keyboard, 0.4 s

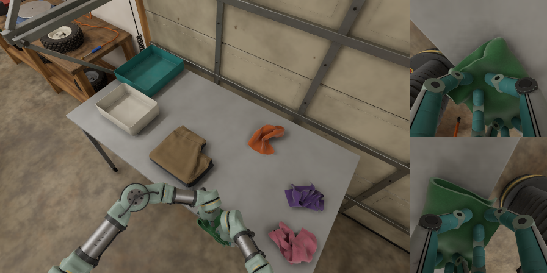R 95 1111 214, 0 100 0, -68 0 -74, 20, tips 0 -20 146, 16 9 146, -14 8 145. L 13 1111 295, 0 100 0, 68 0 73, 21, tips 0 19 146, 16 -9 146, -16 -9 146. Base. Camera 1959, 0 83 56, 100 0 0

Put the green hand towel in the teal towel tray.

R> r13 z2 L> r13 z2
